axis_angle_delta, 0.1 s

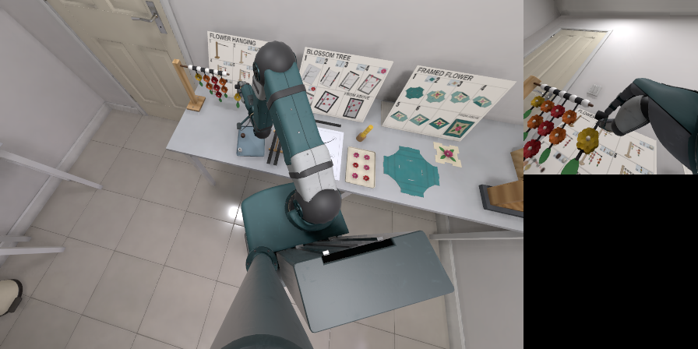R 665 112 232, 91 25 -35, 38 -9 92, 4, tips 16 33 124, 16 59 125, 7 45 63. Base. Camera -6 160 836, 35 -8 -93, -22 -97 0

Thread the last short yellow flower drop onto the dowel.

position: 2.9 -1.5 1.6; rotation: -0.40 -0.86 -0.33 9.9; gripper: 0.0; thumb: 0.1 1.0 -0.3; index: 0.1 -0.9 -0.3; middle: 0.0 0.0 0.0
base: 0.0 0.0 0.0
